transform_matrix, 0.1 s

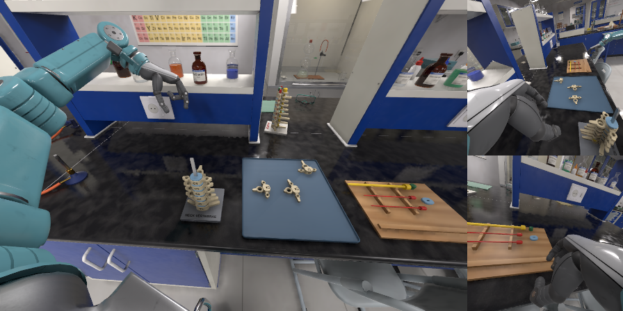R 564 -555 76, 11 42 -90, 97 -24 0, 25, tips 16 19 107, 16 74 108, 6 43 74. L 503 398 326, -27 -38 -88, -82 58 1, 29, tips 16 -16 125, 16 -77 126, 6 -44 74. Base. Head 23 40. Camera 129 34 526, 71 30 -64, 40 -92 0
right matrix: 0.217 0.970 0.109 0.564 0.873 -0.243 0.424 -0.555 0.438 0.004 -0.899 0.076; gripper: 0.025; thumb: 0.016 0.019 0.107; index: 0.016 0.074 0.108; middle: 0.006 0.043 0.074
left matrix: -0.509 -0.816 -0.275 0.503 -0.722 0.578 -0.380 0.398 0.469 0.005 -0.883 0.326; gripper: 0.029; thumb: 0.016 -0.016 0.125; index: 0.016 -0.077 0.126; middle: 0.006 -0.044 0.074
base: 0.000 0.000 0.000
head: 0.407 0.693

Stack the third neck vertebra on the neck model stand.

right matrix: 0.217 0.970 0.109 0.564 0.873 -0.243 0.423 -0.555 0.437 0.004 -0.899 0.076
left thumb: 0.016 -0.015 0.125; index: 0.016 -0.078 0.126
base: 0.000 -0.005 0.010
